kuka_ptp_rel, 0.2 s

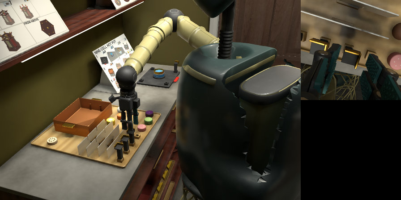R joints 106 12 79 129 -82 -75 87, 414 141 120, 0 -1 -100, 45 -89 1, 43. Torso joints 655. Base. Camera -477 794 828, 66 -58 -47, -67 -74 -3

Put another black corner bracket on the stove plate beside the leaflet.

PTP_REL {A1 -0.04, A2 -0.30, A3 -0.08, A4 -0.12, A5 -0.08, A6 0.07, A7 0.18}
